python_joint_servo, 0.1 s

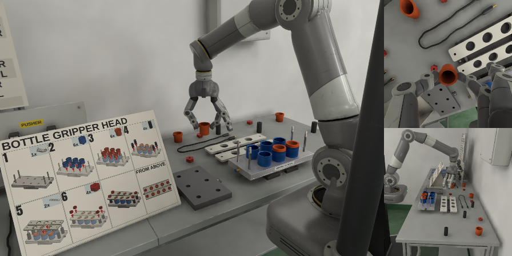R joints -4 18 1 95 -22 78 108, 594 47 145, 1 1 -100, -57 -82 -1, 39, tips 0 -32 175, 30 96 176, 0 30 178, -30 96 176. Torso joints 680. Base. Camera -268 625 524, 80 -48 -36, -53 -85 -4
arm.servo_j([-0.066, 0.312, 0.023, 1.667, -0.387, 1.363, 1.886])
arm.gripper.move(0.039)
arm.move_thumb(0.000, -0.032, 0.175)
arm.move_index(0.030, 0.096, 0.176)
arm.move_middle(0.000, 0.030, 0.178)
arm.move_ring(-0.030, 0.096, 0.176)
torso.move(0.680)
base.move(0.000, 0.000, 0.000)

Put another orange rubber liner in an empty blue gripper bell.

arm.servo_j([-0.031, 0.215, 0.003, 1.777, -0.382, 1.358, 1.832])
arm.gripper.move(0.024)
arm.move_thumb(0.000, -0.024, 0.173)
arm.move_middle(0.000, 0.015, 0.174)
